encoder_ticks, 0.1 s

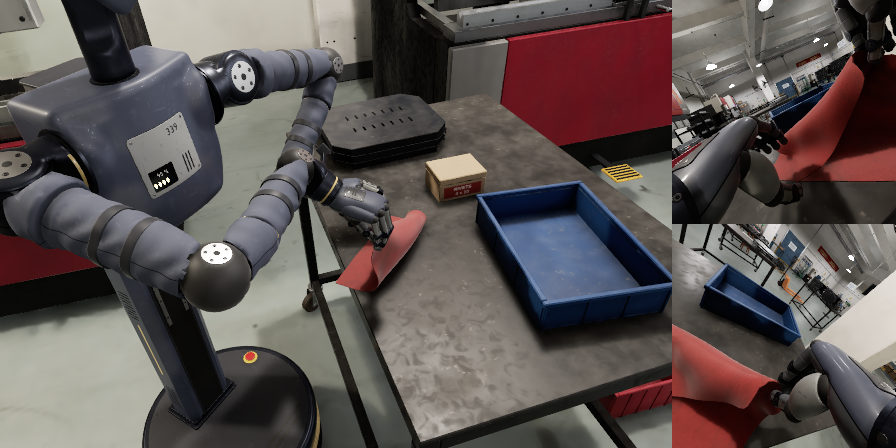R joints 76 -7 -97 101 -156 89 -88, 436 198 986, 24 9 -97, 91 32 25, 0, tips 17 32 123, 19 47 124, 4 44 125, -12 47 122, -27 49 109. L joints 17 79 -95 135 -57 -92 138, 326 343 897, 63 8 -77, -68 -43 -60, 59, tips 15 -10 125, 21 -84 125, 4 -84 125, -13 -85 122, -28 -87 109. Torso joints 748. Camera 810 -461 1616, -46 64 -61, 84 54 -8
2911,1967,945,3200,269,3056,1045,0,17,32,123,19,47,124,4,44,125,-12,47,122,-27,49,109,2237,2944,969,3588,1404,1001,3615,59,15,-10,125,21,-84,125,4,-84,125,-13,-85,122,-28,-87,109,748

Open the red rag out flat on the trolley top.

2883,1993,936,3219,251,3068,1052,0,16,45,119,19,37,121,4,41,123,-12,47,122,-27,50,109,2245,2978,964,3599,1392,1064,3567,59,15,-9,125,21,-84,125,4,-84,125,-13,-85,122,-27,-87,109,748
